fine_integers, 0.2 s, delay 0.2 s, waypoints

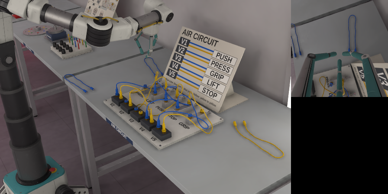R 606 -324 149, 8 38 -92, 58 -77 -27, 23, tips 0 -18 199, 15 9 200, -16 9 200. Base. Camera -545 -1766 902, 54 69 -48, 76 -64 -7
60560,-32385,14873,-26496,-8250,-2745,2317,0,-1794,19916,1529,885,19962,-1577,937,19994,0,0,0

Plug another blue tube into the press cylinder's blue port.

64543,-31004,13168,-26753,-12470,-161,2295,0,-1703,19930,1460,875,19857,-1538,935,19951,9,-37,0
